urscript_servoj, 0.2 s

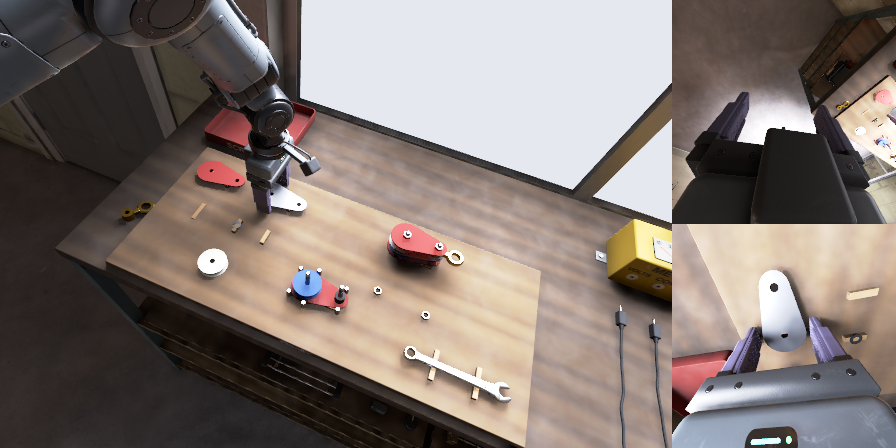R joints -46 127 -6 92 -31 23 54, 407 -582 33, 0 0 -100, -91 42 0, 68. L joints 129 -3 -115 66 -84 46 153, 527 -7 349, 0 0 -100, 0 -100 0, 94. Torso joints 547. Camera -86 -631 632, 57 -10 -82, -5 -99 9
servoj([-0.8079, 2.2120, -0.1036, 1.6030, -0.5483, 0.3978, 0.9481]) # right
rq_move(69) # right
servoj([2.2533, -0.0588, -2.0100, 1.1524, -1.4599, 0.8078, 2.6708]) # left
rq_move(0) # left
set_torso([0.547])

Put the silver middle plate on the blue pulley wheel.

servoj([-0.8062, 2.2102, -0.1064, 1.6028, -0.5478, 0.3979, 0.9458]) # right
rq_move(178) # right
